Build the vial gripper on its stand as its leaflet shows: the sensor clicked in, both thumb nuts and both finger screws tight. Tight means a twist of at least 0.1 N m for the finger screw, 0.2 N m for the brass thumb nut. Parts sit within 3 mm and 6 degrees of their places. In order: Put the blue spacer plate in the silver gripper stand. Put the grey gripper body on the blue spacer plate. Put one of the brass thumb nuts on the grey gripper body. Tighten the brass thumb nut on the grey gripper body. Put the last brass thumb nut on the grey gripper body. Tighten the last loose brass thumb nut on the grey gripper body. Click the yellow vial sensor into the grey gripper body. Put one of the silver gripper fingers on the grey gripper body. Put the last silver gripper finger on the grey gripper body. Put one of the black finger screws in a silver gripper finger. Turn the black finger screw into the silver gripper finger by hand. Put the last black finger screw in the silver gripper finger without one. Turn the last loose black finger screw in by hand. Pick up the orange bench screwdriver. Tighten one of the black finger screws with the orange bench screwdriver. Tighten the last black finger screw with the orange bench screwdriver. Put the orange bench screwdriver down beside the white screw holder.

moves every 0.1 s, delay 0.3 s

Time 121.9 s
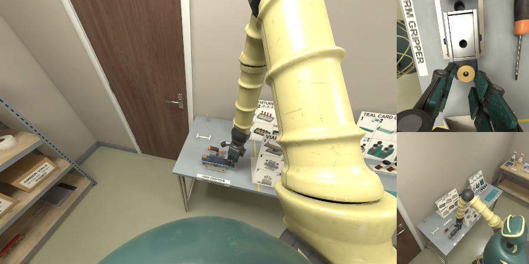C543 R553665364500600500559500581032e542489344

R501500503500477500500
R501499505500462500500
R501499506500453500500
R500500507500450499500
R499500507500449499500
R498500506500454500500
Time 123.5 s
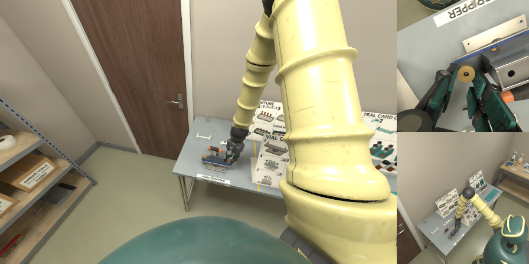C543 R553665369500600500440500580026e550489345

R501500494500545500500
R500500493500546500500
R499500493500546500500e488500498
R498500494500547500500e486500498
R497500494500547500500e484500498
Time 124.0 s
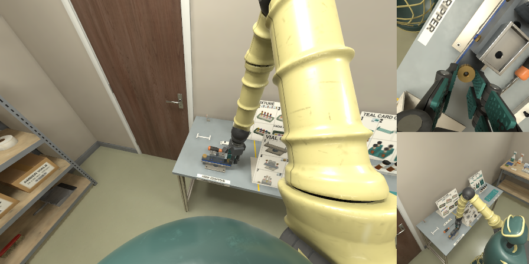C543 R554665366500600500496500600026e548489345

R496499495500546500500e481501499
R495499496500546500500e477501498
R495499497500539500500e477502498
R498499499500522500500e487502498
Re496500499
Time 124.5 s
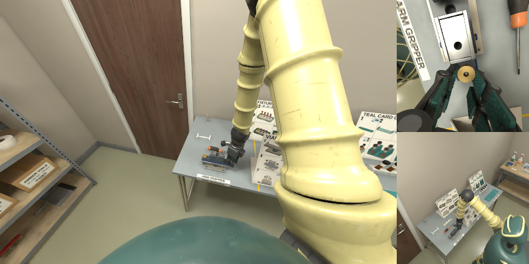C543 R552665363500600500574500567026e541489344

Re500500499
Re501500500
Re501500500
Re501500500
R500500500500500500515
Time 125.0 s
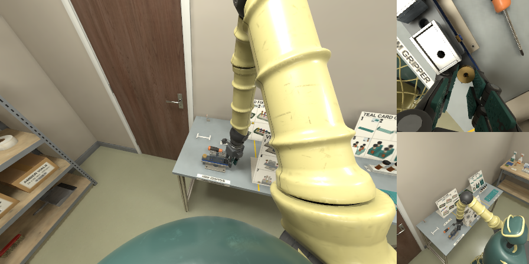C543 R552665363500600500589500545026e535489343

R500500500500500500506
hold
hold
R500499500500492500500
R503499502500473500500
R504500504500458500500
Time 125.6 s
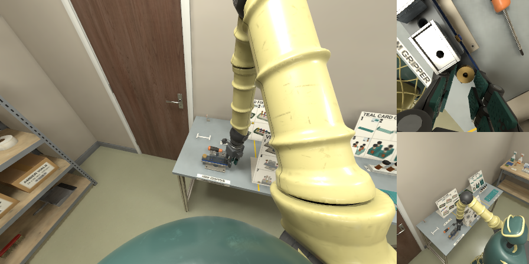C543 R552665363500600500590500545032e534489343

R502500506500457500500
R497500506500462500500
R493500505500464500500
R493499504500467500500
R496499502500472500500e502500500
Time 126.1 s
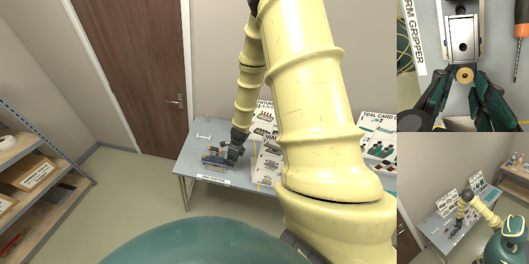C543 R552665365500600500550500586032e541489344

R497500501501479500500e502500500
R498500500501489500500
R499500500500498500468
hold
hold
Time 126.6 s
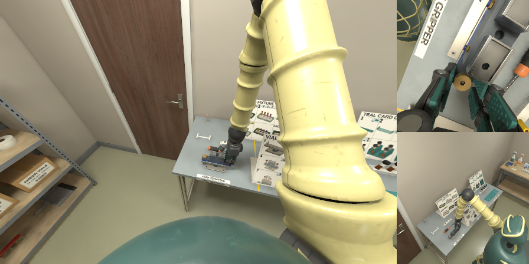C543 R550665366500600500501500600032e543489344

R500499500500500500500
R500499500500504500500
R500499500500514500500
R500499500500523500500
R500499500500526500500
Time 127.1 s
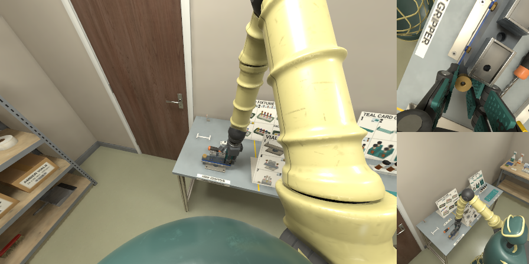C543 R550665366500600500501500600024e543489344

R501499500500524500500
R501499500500518500500
R501500500500512500500
hold
hold
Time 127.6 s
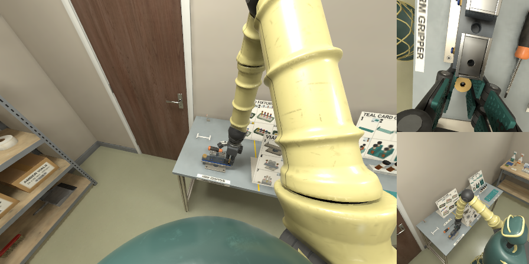C543 R550665366499600500538501593024e541489344

R501500500500502499515
R501500500500502499510
hold
hold
R500499499
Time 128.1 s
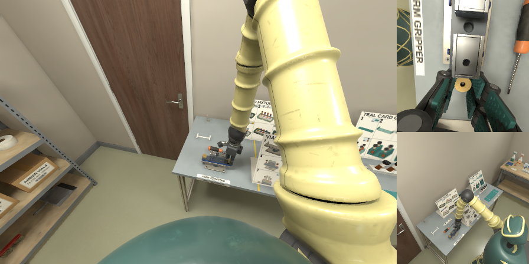C543 R550665366500600500544500590027e540489344

R504493497
R509486495
R508479495501501500500
R503475497501502500516e487482479
R500467500500506500500e471479472
